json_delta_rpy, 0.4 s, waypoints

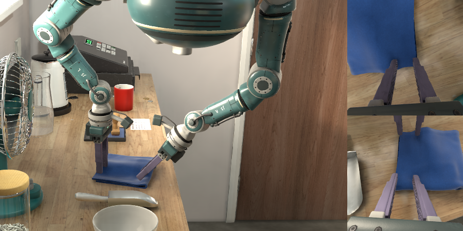R 185 82 40, 21 61 -76, 94 -33 0, 30. L 226 200 43, 9 -3 -100, -94 33 -9, 31. Camera -1272 170 697, 94 -11 -31, -10 -99 5

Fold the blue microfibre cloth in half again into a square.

{"right": {"position": {"x": 1.6, "y": -0.5, "z": -21.2}, "grip": 0.01}, "left": {"position": {"x": 0.6, "y": -0.3, "z": -25.0}, "rotation": {"roll": 1.4, "pitch": 4.5, "yaw": 0.4}, "grip": 0.00}}
